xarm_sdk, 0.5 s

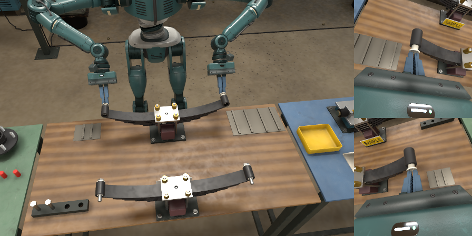R 545 -250 177, 72 0 -69, 0 -100 0, 4. L 544 252 175, 73 -1 -68, -1 -100 1, 3. Base. Camera 1346 -62 1004, -63 9 -77, 13 99 1
right.set_servo_cartesian([544.6, -249.8, 177.1, 179.8, -46.3, 0.4])
right.set_gripper_position(27)
left.set_servo_cartesian([543.7, 252.2, 175.5, 179.2, -46.9, -0.1])
left.set_gripper_position(25)
base.move(0.0, 0.0, 0.0)

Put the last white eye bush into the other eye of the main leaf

right.set_servo_cartesian([556.1, -249.9, 177.0, 179.7, -46.3, 0.4])
right.set_gripper_position(52)
left.set_servo_cartesian([555.2, 251.8, 176.1, 179.1, -47.0, 0.0])
left.set_gripper_position(51)
base.move(0.1, -0.1, 0.0)
